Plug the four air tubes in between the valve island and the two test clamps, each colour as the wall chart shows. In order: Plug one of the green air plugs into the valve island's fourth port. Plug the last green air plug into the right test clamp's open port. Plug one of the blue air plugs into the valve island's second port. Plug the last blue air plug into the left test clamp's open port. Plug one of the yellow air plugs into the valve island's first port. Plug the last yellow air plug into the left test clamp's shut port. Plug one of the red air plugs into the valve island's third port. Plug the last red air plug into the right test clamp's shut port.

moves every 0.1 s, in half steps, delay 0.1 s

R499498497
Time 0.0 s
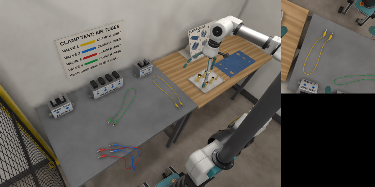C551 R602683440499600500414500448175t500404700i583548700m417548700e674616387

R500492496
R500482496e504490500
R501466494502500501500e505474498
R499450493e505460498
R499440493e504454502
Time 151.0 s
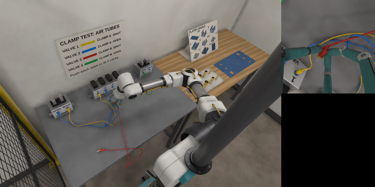C551 R477753428474596514450500413006t500480698i503502699m495502700e585685430

R500510621503550499500
R492518609503540499500
R481524585502526501500
R474528562t500511497i483490492m519490491
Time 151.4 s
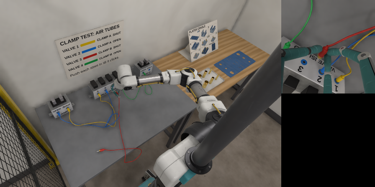C551 R478755450481596522426500433006t500480698i503502699m495502700e583684430

R479524536t500513496i481489490m521489489
R484514518t500509497i485492493m517492492
R493506507
hold
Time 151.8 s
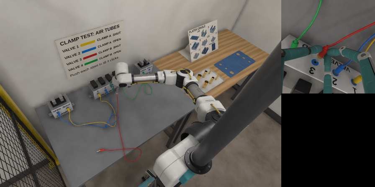C551 R474759459482596523422500437006t500480698i503502699m495501700e578686429

hold
hold
hold
hold
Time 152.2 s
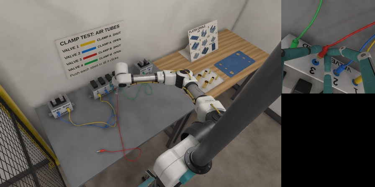C551 R474760460481595523422500437006t500480698i503502699m495501700e577686429

hold
hold
hold
hold
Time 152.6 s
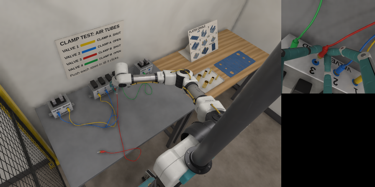C551 R474760460481595523422500437006t500480698i503502699m495501700e577686429

hold
hold
hold
hold
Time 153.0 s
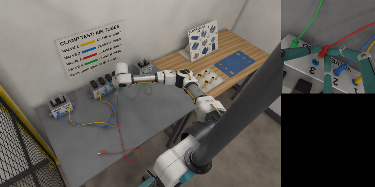C551 R474760460481595523422500437006t500480698i503502699m495501700e577686429

hold
R496498500503500502500
R492500505505500503500
R492502505505500503500
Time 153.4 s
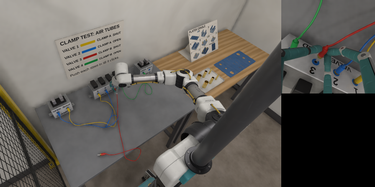C551 R473760460481595524422500437006t500480698i503502699m495501700e577686429

R492502505
R494504506
R494504506
R495502504
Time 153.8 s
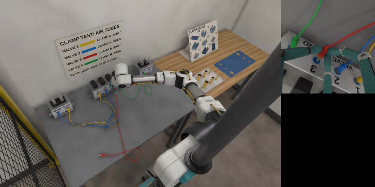C551 R472760461480595525422500437006t500480698i503502699m495501700e577687429

R495498504
R495496504
R495494504
Rt500511498i484491493m518491492
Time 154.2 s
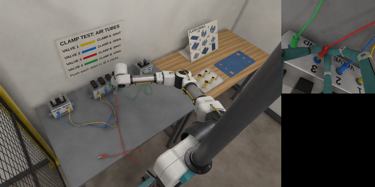C551 R471761462480595525422500437006t500480698i503501699m495501700e576687428

Rt500512497i482490491m520490490
Rt500514496i480489490m522489489
Rt500515495i479489489m522488488
hold
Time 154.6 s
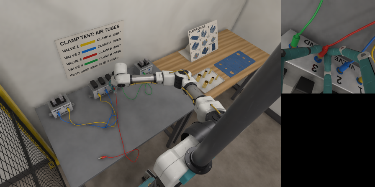C551 R471761463480595525422500437006t500480698i504501699m496501700e576687428

hold
hold
Rt500514496
hold
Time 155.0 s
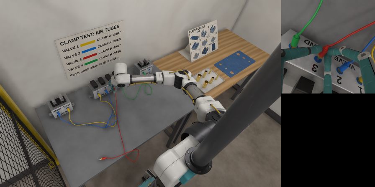C551 R471761463480595525422500437005t500480698i503501699m496501700e576687428

R496496500
hold
R493494503
R491494506
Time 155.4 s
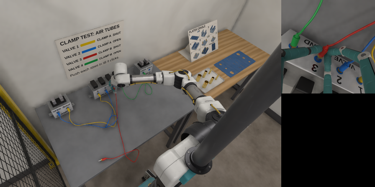C551 R471761463480595525422500437005t500480698i503501699m496501700e575687428

R491496506
hold
R496496502
hold
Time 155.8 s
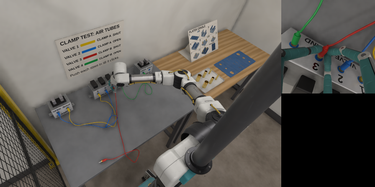C551 R470761464480595525422500437005t500480698i504501699m496501700e574687428

hold
hold
hold
hold
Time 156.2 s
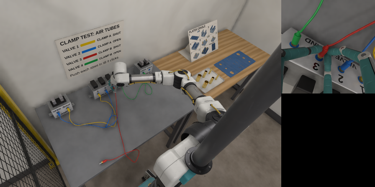C551 R470761464480595525422500437005t500480698i504501699m496501700e574687428

hold
hold
Rt500494500i504503500m496503500
hold
